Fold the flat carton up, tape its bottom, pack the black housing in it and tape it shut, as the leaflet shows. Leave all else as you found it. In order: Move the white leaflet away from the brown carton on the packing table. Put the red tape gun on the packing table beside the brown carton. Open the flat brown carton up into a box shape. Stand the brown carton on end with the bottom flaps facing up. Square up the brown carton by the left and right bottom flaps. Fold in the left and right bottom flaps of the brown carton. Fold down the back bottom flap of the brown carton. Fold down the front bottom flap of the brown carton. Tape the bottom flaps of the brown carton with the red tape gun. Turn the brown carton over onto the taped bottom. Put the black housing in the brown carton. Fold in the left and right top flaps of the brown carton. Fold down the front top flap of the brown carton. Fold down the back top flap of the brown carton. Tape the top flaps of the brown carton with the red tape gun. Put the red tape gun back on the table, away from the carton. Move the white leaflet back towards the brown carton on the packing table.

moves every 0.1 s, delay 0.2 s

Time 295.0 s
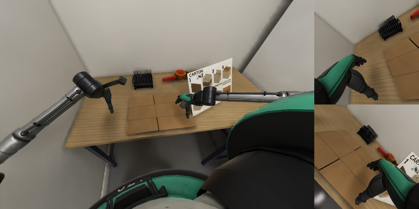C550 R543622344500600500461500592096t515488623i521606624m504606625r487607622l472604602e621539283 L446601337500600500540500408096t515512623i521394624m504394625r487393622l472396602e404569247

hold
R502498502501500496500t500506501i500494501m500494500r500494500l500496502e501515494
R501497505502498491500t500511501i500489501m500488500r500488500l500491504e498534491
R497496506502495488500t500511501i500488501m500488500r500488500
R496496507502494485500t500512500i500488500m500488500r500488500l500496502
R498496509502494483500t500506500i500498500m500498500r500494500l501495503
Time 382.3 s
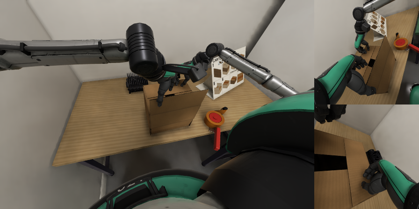C551 R536592364499600500409499542012t515533624i521560625m504560625r487561621l472563609e612555292 L513572319500600500458500409075t515498625i521409625m504408625r488407622l472408608e420519271

Rt504518494i499492498 L493506529
Rt502509497i500496499 L494510525
Rt500488504i501507503m500505502 L494513522t499498500
Ri501509503 L495515519501500500500t497496500
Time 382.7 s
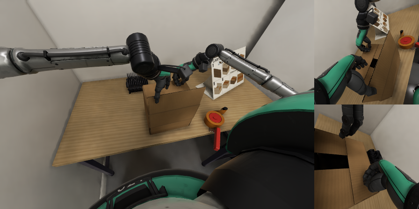C551 R536593364499600500409499542000t515545620i520554623m504555623r487561621l472563609e612555292 L510576330500600499458499409078t517502624i521409625m504408625r488407622l472408608e422522272

Ri501509503 L495517517t496493500
Ri501508503m500502501 L495518516t495491500
L494519514t495490500
L495519511t494490500
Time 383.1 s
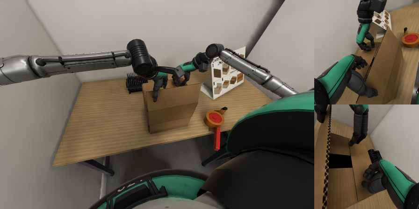C551 R536592364499600501409499542012t515534624i521562626m504560625r487561621l472563609e612555292 L508583337499600499458499409079t518503624i521409625m504408625r488407622l472408608e423526274

L498518509t494490500e501506501
Ri501499500 L499516507t494490500
Ri501497499 L499514506
Ri501495499 L500512504t495490500
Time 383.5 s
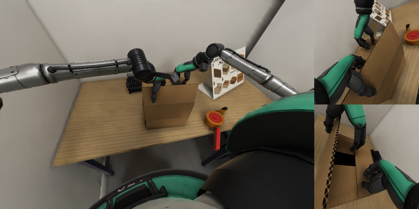C551 R536592364498600501410498543015t515533624i521566627m504561625r487561621l472563609e612555292 L507588339499600499458499409077t515500624i521409625m504408625r488407622l472408608e424528274

Ri501495499 L500510503t496490501
Ri500495499 L500508502
Ri500494499 L500508503t498491501
Ri500494498 L501508503
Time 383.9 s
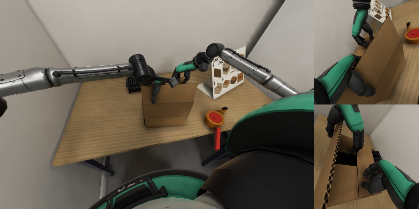C551 R536592364498600501409498542014t515533624i521564626m504561625r487561621l472563609e612555292 L507591339499600500458500409075t514498624i521409625m504408625r488407622l472408608e424530274

Ri500494498
Lt500493500
Rt503498501i500500501 Lt500494500
Ri500502501 Lt501495500
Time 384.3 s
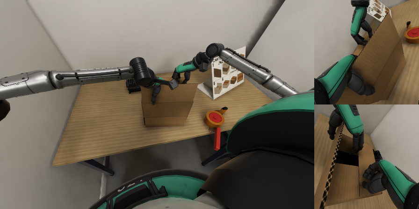C551 R537592364500600501409499542009t513535623i521557624m504561625r487561621l472563609e612555292 L507593339500600500458500409072t513496624i521409625m504408625r488407622l472408608e424531275

Rt504497502i500502501m500499500 L500497497500498500500t501496501
Ri500503500 L499487488500495500500t502496501
Ri500503500 L500482485500490500500
Rt503496501 L500485488500485500500t501501500
L500490493500482500500t501505499e506490502
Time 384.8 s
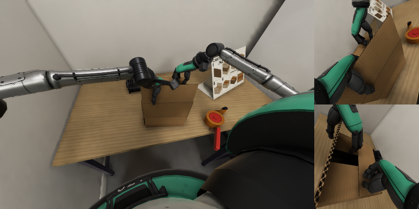C551 R537592363500600500409500542011t516534625i521560625m504560625r487561621l472563609e612555292 L507589335500600501465501406069t514492625i521409625m504408625r488407622l472408608e422528274

Rt500497500 L499492495499481500500t501506499e509489503
Rt499498500 L499492496499481500500
L499493497499481500500t500502500
Rt497499500 L499495498500485501500
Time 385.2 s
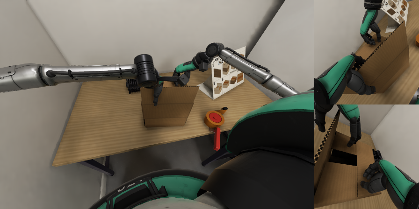C551 R536593363500600500409500542013t518532624i521561625m504560625r487561621l472563609e612555292 L506585332500600500492500400074t515497624i521409625m504408625r488407622l472408608e425525275

L500498500500492501500
Rt496499501 L500500501
hold
Rt496499501i500499501
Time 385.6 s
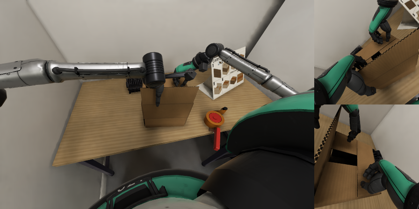C551 R536593363500600500409500542012t517533624i521561625m504560625r487561621l472563609e612555292 L506584332499600500506501400075t515498624i521409625m504408625r488407622l472408608e428524276

hold
Rt496499500
Ri500500499 L501501502
L501502503
hold
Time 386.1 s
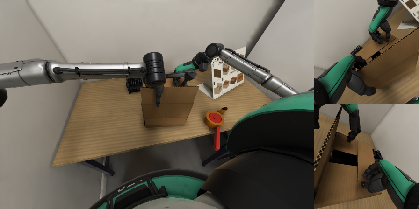C551 R536592363500600500409500542012t516533625i521560626m504560625r487561621l472563609e612555292 L506584332499600500506500400075t515498624i521409625m504408625r488407622l472408608e428524276

hold
L500500501
Lt500497500i500504500m500503500r500503500l500503501
Lt500495500i500506500m500505500r500505500l500505501
Lt500495500i500506500m500505500r500505500l500505501
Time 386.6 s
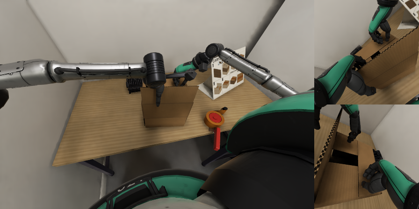C551 R536593363500600500409500542011t514534624i521560625m504560625r487561621l472563609e612555292 L506584332499600500505500400071t515497624i521411625m504410625r488409622l473410609e428524276

Lt500495500i500506500m500505500r500505500l500502500
Rt498497500 Lt500496500i500505500m500505500r500505500l499499499
Lt500496500i500505500m500505500r500505500l499497498
Rt498497501 Lt500496500i500505500m500505500r500505500l499497498
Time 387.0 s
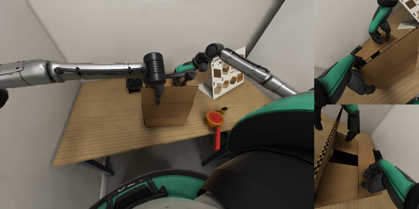C551 R536593363500600500409500542011t515534624i521560625m504560625r487561621l472563609e612555292 L506584332499600500505500400058t515491624i520419625m504417625r488416622l473418611e428524276

Rm500501500 Lt500495500i501505500m500505500r500505500l499497498
Ri500500501 Lt500496500i501505500m500505500r500505500l499492498
Lt500496500i500505500m500505500r500505500
Rt499497501 Lt500496500i500505500m500505500r500505500
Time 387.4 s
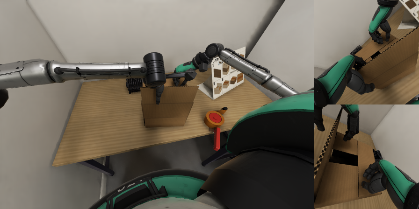C551 R536593363500600500409500542011t515534624i521560625m504561625r487561621l472563609e612555292 L506584332499600500505500400047t515486624i521425625m504423625r488422622l473414610e428524276

Lt500496500i500504500m500505500r500505500
Lt500496500i500504500m500505500r500505500
Lt500496500i500504500m500505500r500505500
Lt500496500i500504500m500505500r500505500
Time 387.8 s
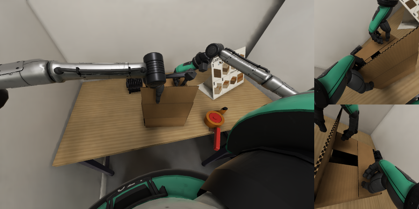C551 R536593363500600500409500542011t515534625i521560626m504561625r487561621l472563609e612555292 L506584332499600500505500400036t515481624i521431625m504429625r488429622l472410609e428524276

Ri499501499 Lt500496500i500504500m500505500r500505500
Lt500496500i500504500m500505500r500505500
Ri500501500 Lt500496500i500504500m500505500r500505500
Lt499496500i500505500m500505500r500505500
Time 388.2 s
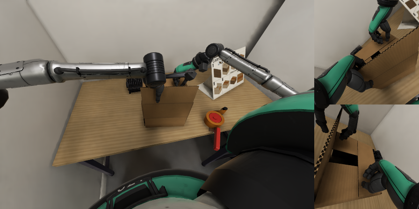C551 R536593363500600500409500542012t515534625i520560625m504561625r487561621l472563609e612555292 L506584332499600500505500400025t516476624i521436625m504436625r488435622l472410609e428524276

Rt499496500 Lt499496500i500505500m500505500r500505500
Ri500499500 Lt500496500i500505500m500505500r500505500
Lt500495500i500505500m500505500r500505500
Rt499497501 Lt500496500i500505500m500505500r500505500
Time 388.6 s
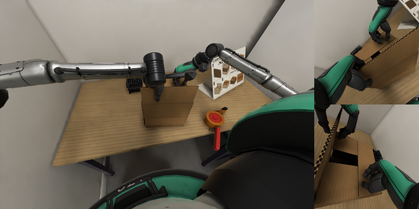C551 R536593363500600500409500542012t515533624i521560625m504561625r487561621l472563609e612555292 L506584332499600500505500400016t515472624i521441625m504442625r488441622l472410609e428524276

Lt500496500i500505500m500505500r500505500
Lt500495500i500505500m500505500r500505500
Lt500495500i500504500
Lt500495500
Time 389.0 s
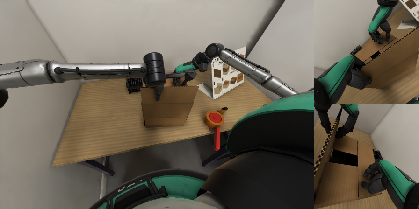C551 R536593363500600500409500542012t515533624i521560625m504561625r487561621l472563609e612555292 L506584332499600500505500400004t515466625i521447626m504448626r488447622l472410609e428524276

Lt500499499r500503500
Lt502483493i499510496m500505497r500505500
Lt504467484i498518491m501510495r500505498l500501500
Rt499498501 Lt506458475i497523487m501513492r501508496l500502501
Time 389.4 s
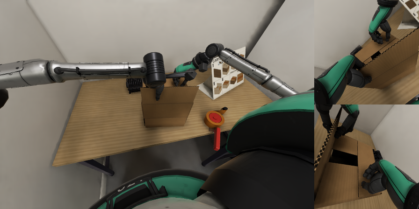C551 R536593363500600500409500542012t515533624i521560625m504561625r487561621l472563609e612555292 L506584332499600500505500400000t515464624i521450626m504449625r488450623l472410609e428524276

Lt506459476m501512493l500502501
Ll501502501
Ll501501500
hold
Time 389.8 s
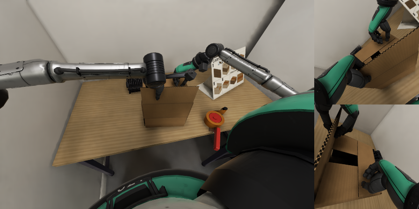C551 R536593363500600500409500542012t515534624i521560625m504561625r487561621l472563609e612555292 L506584332499600500505500400000t515463624i521451625m502450625r487450622l472412610e428524276

L501500501
R501507502t499497501 L504500497500496500500r502508496l500501500
L509500493500493500500
R501506501 L511500491500492500500
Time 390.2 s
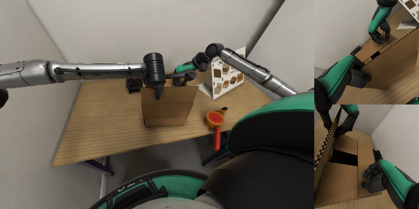C551 R536592363500600500409500542012t515533625i521560625m504561625r487561621l472563609e612555292 L507584331499600501507501400000t515463624i521451625m502450625r487450622l472413610e429524276

R500505501 L511500491500492500500
R499505503t498501500 L511500491500492500500
R497505505t498503499 L511500490499492500500l500501500e516505505
R497505505500499500500 L512499490499492500500e516509505
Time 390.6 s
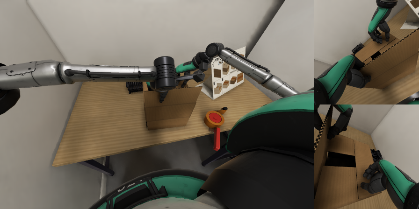C551 R536592364500600500409500542016t515529626i521560625m504561625r487561621l472563609e612555292 L512584327499600501519501402000t515462624i521451625m502450625r488450622l472414610e433525278

R498505505t498505499 L511499490500492500500e513511504
R499505504t498505499 L507499494500495500500
Rt498505499
Lt505461476i497524487m503512493l500501500
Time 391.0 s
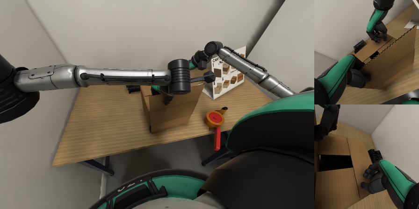C551 R535592364501600500409501541014t516531625i521560625m504561625r487561621l472563609e610556293 L515584323500600501527501404000t516462624i521450625m502451625r488451622l472415610e438528279

Rt497504499
R499505502t497505499 Lt503469484i498519491m502509495r501505497
Lt500489496i499507497m499504498r500502499l500499500
Rt498505498 Lt500501500i501500500m497500500r500499500
